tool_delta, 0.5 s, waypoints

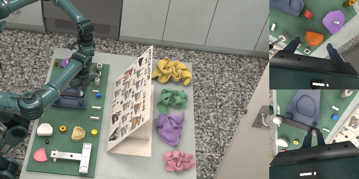R -93 1436 1233, 0 100 0, 85 0 53, 18. L -93 1473 1471, 0 100 0, -42 0 91, 92. Base. Camera 1543, 8 75 66, 99 -10 0

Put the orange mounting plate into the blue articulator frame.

R500500501500500500516 L500500500 B500500500
